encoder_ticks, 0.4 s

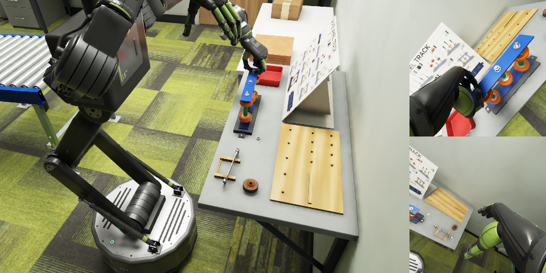R joints 126 37 -70 102 -87 109 -114, 405 -134 1282, 0 0 -100, 100 0 0, 96, tips 15 -12 123, 21 106 124, 4 106 125, -13 107 122, -28 104 102. L joints 115 72 -124 119 70 -47 37, 459 286 942, -1 1 -100, -95 31 1, 1, tips 17 -35 106, 19 -58 107, 6 -43 66, -10 -41 58, -21 -40 53. Torso joints 404. Base. Camera 595 -816 1599, -22 71 -67, 96 27 -3
3479,2468,1248,3213,1061,3285,750,96,15,-12,123,21,106,124,4,106,125,-13,107,122,-28,104,102,3358,2870,642,3404,2847,1514,2470,1,17,-35,106,19,-58,107,6,-43,66,-10,-41,58,-21,-40,53,404,0,0,2048

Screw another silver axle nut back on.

3479,2468,1248,3212,1061,3285,749,96,15,-12,123,21,106,124,4,106,125,-13,107,122,-28,104,102,3303,2861,695,3265,3272,1546,1776,0,18,-41,103,20,-51,104,6,-44,63,-10,-42,57,-21,-41,51,404,0,0,2048
